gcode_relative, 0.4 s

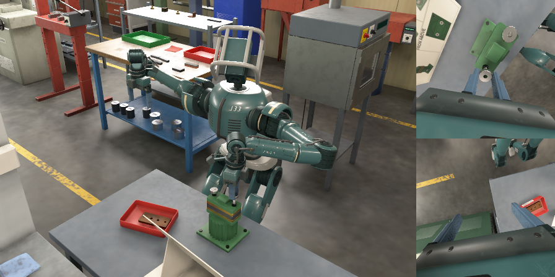R 308 -330 1165, 0 0 -100, 0 100 0, 110. L 408 278 1022, -1 0 -100, -95 -31 1, 29. Base. Camera 1287 913 1867, -66 -57 -50, -65 76 0

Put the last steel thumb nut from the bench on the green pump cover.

T2 G91 G1 X-0.1 Y0.4 Z-7.8 A0.0 B0.0 C0.0 S0.4
